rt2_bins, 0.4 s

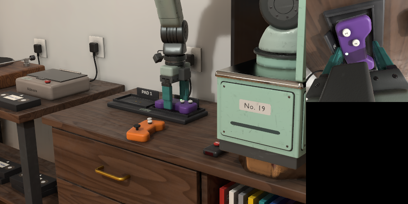R 446 -155 43, 0 0 -100, 0 100 0, 70. Camera -545 1039 487, 65 -71 -27, -74 -67 -4

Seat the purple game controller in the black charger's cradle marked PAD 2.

0 128 130 124 128 128 128 91
